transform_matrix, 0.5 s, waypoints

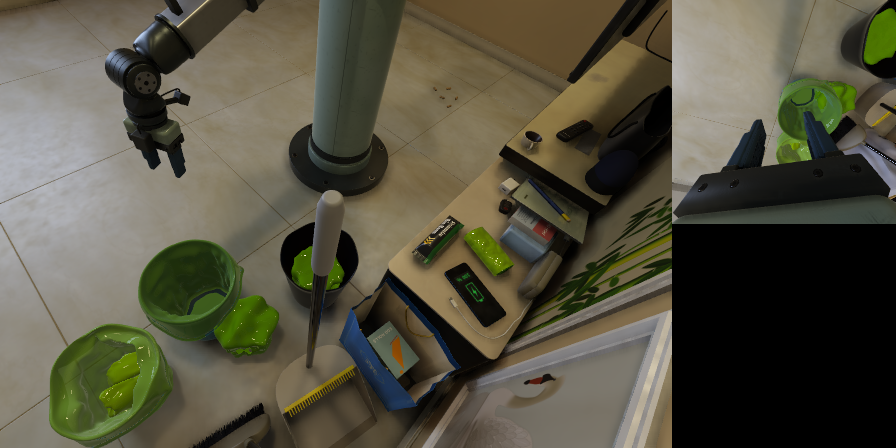R 624 -458 530, 5 -4 -100, 29 96 -3, 54. Camera 1148 -126 1097, -57 9 -82, 0 99 11
matrix: -0.956 0.289 0.051 0.624 0.287 0.957 -0.044 -0.458 -0.062 -0.027 -0.998 0.530; gripper: 0.054

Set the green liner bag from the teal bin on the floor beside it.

matrix: -0.705 0.700 0.109 0.688 0.687 0.713 -0.138 -0.335 -0.174 -0.022 -0.985 0.382
